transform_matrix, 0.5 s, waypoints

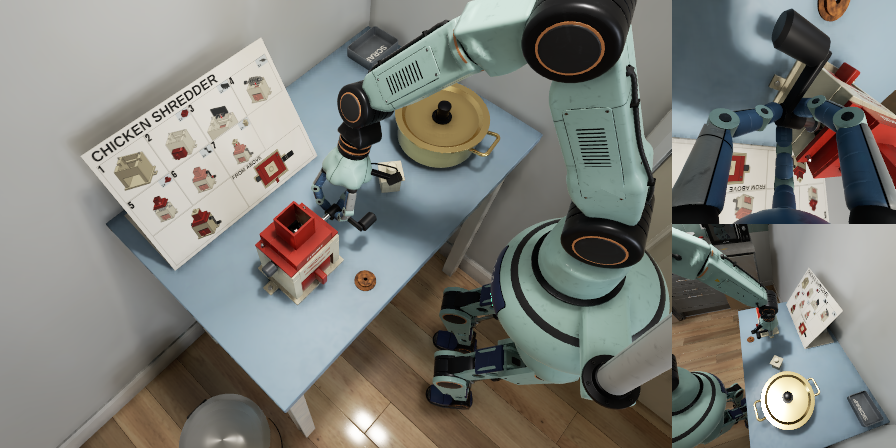R 429 -23 108, 15 28 -95, 50 81 31, 15, tips 0 -10 144, 15 9 146, -16 9 145. Base. Camera 318 470 961, 11 -47 -88, -98 -21 0
matrix: -0.852 0.502 0.146 0.429 0.523 0.805 0.280 -0.023 0.023 0.315 -0.949 0.108; gripper: 0.015; thumb: 0.000 -0.010 0.144; index: 0.015 0.009 0.146; middle: -0.016 0.009 0.145
base: 0.000 0.000 0.000

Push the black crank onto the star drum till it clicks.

matrix: -0.852 0.502 0.146 0.431 0.522 0.805 0.280 -0.020 0.023 0.315 -0.949 0.108; gripper: 0.000; thumb: 0.000 0.003 0.137; index: -0.012 -0.002 0.128; middle: 0.010 -0.001 0.129
